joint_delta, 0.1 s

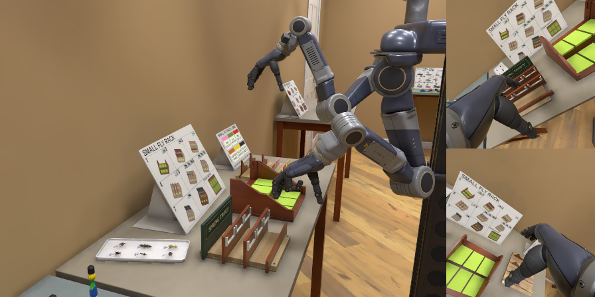R joints -49 68 21 93 -45 -115 0, 494 2 426, 0 0 -100, 100 0 0, 96, tips 15 -12 123, 21 106 124, 4 106 125, -13 107 122, -28 104 102. L joints -5 -13 59 129 41 -94 -37, 292 356 169, 2 -4 -100, -100 -2 -2, 96, tips 15 12 123, 23 -106 124, 6 -106 125, -10 -40 67, -21 -39 60. Torso joints 721. Base. Camera 112 1344 576, 37 -89 -26, -93 -38 0

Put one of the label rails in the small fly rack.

R500502499499499499499500 L537520465507487508486500t500500500i500500500r500500500l500500500 T499
